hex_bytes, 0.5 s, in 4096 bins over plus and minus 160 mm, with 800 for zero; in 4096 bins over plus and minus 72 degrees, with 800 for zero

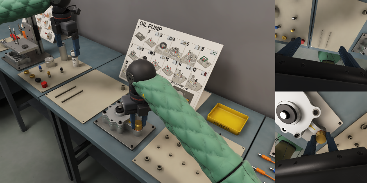R 17 547 526, -1 100 0, 96 1 29, 29. L -282 406 818, -1 100 0, 77 0 -64, 110. Base. Camera 1388, 2 61 79, 100 -3 0

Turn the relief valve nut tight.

8057F77F87F57FF906C46805800804800800800006800800800
